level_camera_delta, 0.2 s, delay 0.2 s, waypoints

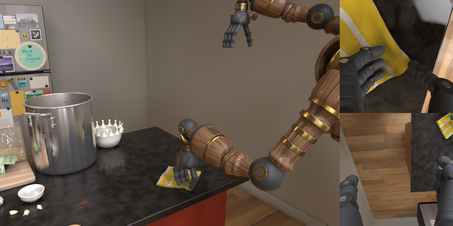R 324 53 1327, 0 100 0, -83 0 -56, 126, tips 0 -75 145, 23 74 147, 0 74 147, -23 74 147. L 67 581 982, 0 100 1, 52 1 -86, 38, tips 0 29 145, 23 -27 146, 0 -27 146, -23 -27 146. Camera 1514, 0 28 96, 100 0 0

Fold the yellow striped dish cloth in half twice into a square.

R499500501 L499502502501500501512t500504501i500492500m500493500r500491501
